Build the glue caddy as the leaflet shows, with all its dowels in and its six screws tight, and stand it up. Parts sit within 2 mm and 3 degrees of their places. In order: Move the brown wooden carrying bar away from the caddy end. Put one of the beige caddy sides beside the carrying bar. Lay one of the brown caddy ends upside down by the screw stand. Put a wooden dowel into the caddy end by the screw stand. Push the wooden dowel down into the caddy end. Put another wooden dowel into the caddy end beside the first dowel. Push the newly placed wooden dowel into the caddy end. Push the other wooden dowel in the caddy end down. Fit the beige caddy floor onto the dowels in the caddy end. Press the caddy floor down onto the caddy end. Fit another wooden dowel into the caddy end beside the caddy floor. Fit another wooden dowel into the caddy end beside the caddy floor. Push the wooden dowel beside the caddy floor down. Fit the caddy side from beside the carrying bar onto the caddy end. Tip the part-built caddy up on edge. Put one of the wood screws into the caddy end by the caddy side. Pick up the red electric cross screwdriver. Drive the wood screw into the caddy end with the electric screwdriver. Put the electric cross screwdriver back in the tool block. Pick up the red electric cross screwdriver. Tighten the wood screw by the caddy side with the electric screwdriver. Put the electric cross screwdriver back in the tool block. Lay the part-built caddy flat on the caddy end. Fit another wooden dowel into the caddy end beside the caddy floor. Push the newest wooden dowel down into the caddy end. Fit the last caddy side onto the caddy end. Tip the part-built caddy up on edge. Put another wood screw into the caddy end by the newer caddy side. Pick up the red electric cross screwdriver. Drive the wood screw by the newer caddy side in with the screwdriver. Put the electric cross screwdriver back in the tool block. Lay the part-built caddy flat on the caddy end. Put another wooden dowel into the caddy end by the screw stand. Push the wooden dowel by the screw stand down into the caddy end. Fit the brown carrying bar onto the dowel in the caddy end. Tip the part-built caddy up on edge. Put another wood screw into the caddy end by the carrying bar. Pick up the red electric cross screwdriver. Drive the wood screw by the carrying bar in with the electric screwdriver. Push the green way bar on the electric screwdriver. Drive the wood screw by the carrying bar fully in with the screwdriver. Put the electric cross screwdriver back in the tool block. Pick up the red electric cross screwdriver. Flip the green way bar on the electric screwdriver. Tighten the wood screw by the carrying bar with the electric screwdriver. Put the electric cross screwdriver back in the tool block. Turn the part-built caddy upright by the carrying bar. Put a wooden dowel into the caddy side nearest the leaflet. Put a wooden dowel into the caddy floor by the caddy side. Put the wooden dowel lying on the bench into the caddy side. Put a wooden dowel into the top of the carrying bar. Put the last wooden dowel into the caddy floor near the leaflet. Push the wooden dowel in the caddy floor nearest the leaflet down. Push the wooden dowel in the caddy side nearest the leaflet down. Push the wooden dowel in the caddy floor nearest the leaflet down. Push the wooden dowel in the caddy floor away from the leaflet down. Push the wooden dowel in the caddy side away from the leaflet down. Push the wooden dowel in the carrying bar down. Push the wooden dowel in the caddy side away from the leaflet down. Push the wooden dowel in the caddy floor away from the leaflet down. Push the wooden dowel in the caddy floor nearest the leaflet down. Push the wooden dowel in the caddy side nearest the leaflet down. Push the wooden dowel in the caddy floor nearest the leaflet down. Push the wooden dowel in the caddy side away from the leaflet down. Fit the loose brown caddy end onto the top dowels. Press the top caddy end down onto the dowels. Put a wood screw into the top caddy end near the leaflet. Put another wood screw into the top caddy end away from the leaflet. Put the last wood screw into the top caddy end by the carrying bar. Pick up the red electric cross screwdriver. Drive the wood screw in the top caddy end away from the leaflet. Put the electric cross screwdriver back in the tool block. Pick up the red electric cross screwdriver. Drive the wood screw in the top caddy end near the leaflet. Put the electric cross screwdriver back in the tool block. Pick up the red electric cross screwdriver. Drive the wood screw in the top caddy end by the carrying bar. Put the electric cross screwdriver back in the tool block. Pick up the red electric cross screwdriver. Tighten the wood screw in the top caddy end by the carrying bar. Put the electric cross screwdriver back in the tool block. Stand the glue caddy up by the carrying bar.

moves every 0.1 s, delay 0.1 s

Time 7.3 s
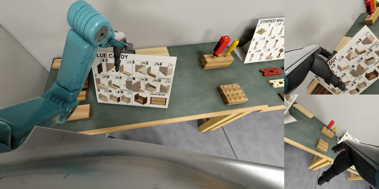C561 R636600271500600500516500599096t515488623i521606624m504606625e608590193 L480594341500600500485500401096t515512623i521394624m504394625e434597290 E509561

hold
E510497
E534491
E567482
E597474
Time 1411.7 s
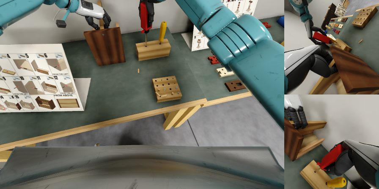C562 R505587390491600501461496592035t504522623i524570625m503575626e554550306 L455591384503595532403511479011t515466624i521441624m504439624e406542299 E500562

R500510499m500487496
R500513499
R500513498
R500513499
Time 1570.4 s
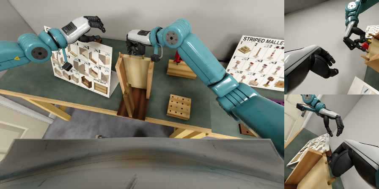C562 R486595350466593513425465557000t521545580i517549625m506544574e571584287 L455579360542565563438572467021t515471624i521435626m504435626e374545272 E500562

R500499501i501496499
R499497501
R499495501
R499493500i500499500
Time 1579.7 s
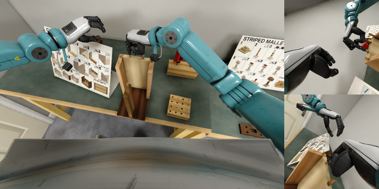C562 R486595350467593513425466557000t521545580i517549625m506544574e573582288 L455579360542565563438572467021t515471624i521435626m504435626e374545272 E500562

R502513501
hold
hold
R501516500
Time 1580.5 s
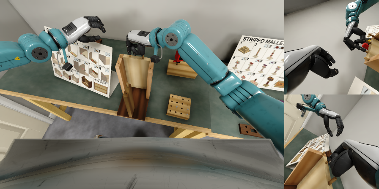C562 R486596350465593514426463556000t521545580i517550624m506544574e573583288 L455579360542565563438572468021t515471624i521435626m504435626e374545272 E500562

Ri501495499
Ri501495498
Ri500498499
Ri500497499
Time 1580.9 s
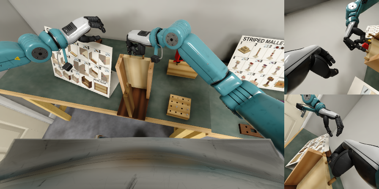C562 R486596351465593514426463556000t521545580i518548624m506544574e573583288 L455579360542565563438572468021t515471624i521435626m504435626e374545272 E500562

R502522499i500499500
Ri501493497
R502523500i501495498
R502523500
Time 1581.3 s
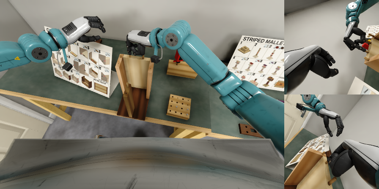C562 R486596351465592514426463556000t521545580i517548624m506544574e573583288 L455579360542565563438572468021t515471624i521435626m504435626e374545272 E500562

Ri501495498
Ri502489496
Ri501493497
Ri502487494
R502524499i501489495
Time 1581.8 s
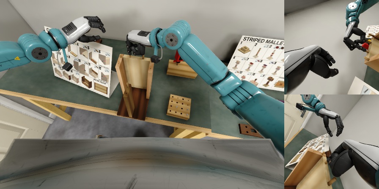C562 R486596350465592514426463556000t521545580i517547624m506544574e573583288 L455579360542565563438572467021t515471624i521435626m504435626e374545272 E500562

R503524499i502490496
Ri502490495
Ri502489495
hold
Ri501490495
R504521498i502489495
R504519498i502489495
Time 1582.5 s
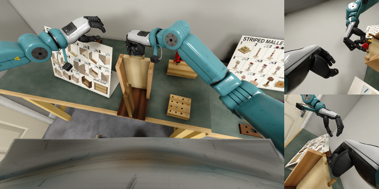C562 R486596351465592515426463556000t521545580i517546623m506544574e573583288 L455579360542565563438572467021t515471624i521435626m504435626e374545272 E500562

R504515499i502490495
R504511500i502489495
R503507500i503487494
R502502499i501490495
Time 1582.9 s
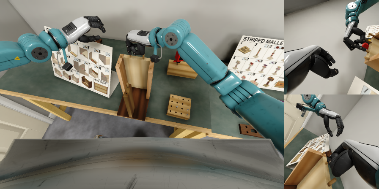C562 R486596350466593514426464556000t521545580i518547624m506544574e573582288 L455579360542565563438572467021t515471624i521435626m504435626e374545272 E500562

R502498499i502489495
R502495500i502489495
R501493499
R500492499i501497499
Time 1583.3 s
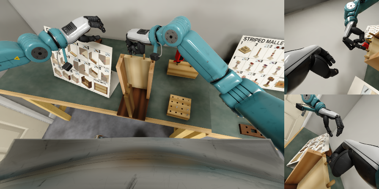C562 R486594350467594512425466557000t521545580i519538620m506544574e573581288 L456579360542565563438571467021t515471624i521435626m504435626e374545271 E500562

R500491500i499507504
R501491499i498508504
R506493498i498507503
R512496497
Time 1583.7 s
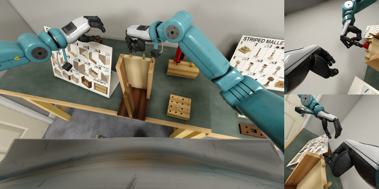C562 R487590350467594512425466557000t521544580i518545624m506544574e574580289 L455579360542565563438572467021t515471624i521435626m504435626e374545272 E500562

R514499497i499502501
R514500497
R514499497i500501500
R515499498
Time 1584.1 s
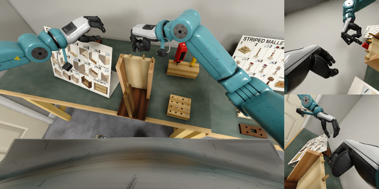C562 R492589348467594513425466557000t521544580i517547624m506544574e579580288 L455579360542565563438572467021t515471624i521435626m504435626e374545272 E500562

R515499497
R515499497
R512501498i500502501
R509502499
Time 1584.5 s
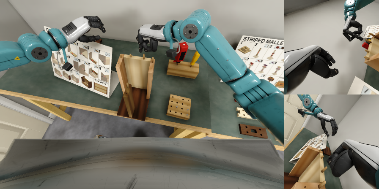C562 R498589347467594513425466557000t521544580i518546624m506544574e583580286 L455579360542565563438572467021t515471624i521435626m504435626e374545272 E500562

R505502500
R503502500
hold
hold
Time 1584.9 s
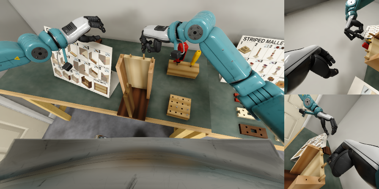C562 R501590347467594512425466557000t521544580i518548625m506544574e585580285 L455579360542565563438571467021t515471624i521435626m504435626e374545272 E500562

hold
R500502500
R500504500
R500505500
R500504500
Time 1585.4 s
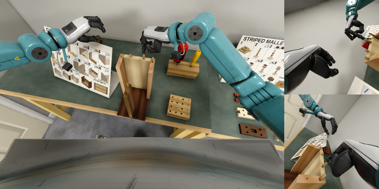C562 R501591347467594512425466557000t521545580i518548625m506544574e585581284 L455579360542565563438571467021t515471624i521435626m504435626e374545272 E500562

R500505500
R501506500
hold
hold
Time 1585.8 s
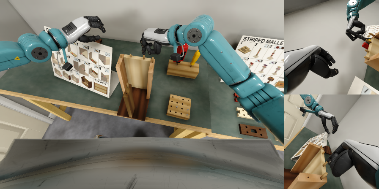C562 R501592347467594513425466557000t521545580i518548625m506544574e585581284 L455579360542565563438571467021t515471624i521435626m504435626e374545272 E500562

Ri499500500
hold
R500503500
R501506499
R501509498
R501511498i500499500
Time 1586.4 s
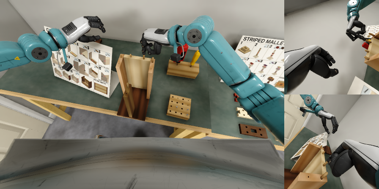C562 R501593347467593513425466557000t521545580i517549625m506544574e586582283 L455579360542565563438572467021t515471624i521435626m504435626e374545272 E500562

R501512499
R500514500
R500515500i500498499
Ri500498499
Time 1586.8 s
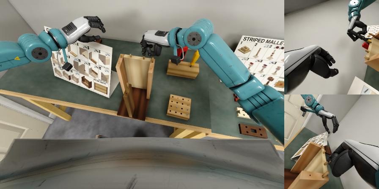C562 R501594347466593514426465557000t521545580i517549625m506544574e586582283 L455579360542565563438572467021t515471624i521435626m504435626e374545272 E500562

R501513499i500497499
Ri500496499
hold
Ri500498499
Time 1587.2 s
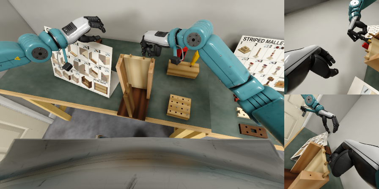C562 R501594347466593514426464557000t521545580i517548625m506544574e586582283 L455579360542565563438572467021t515471624i521435626m504435626e374545272 E500562

R501515499
R502517499
R502519499i500499500
R501520499
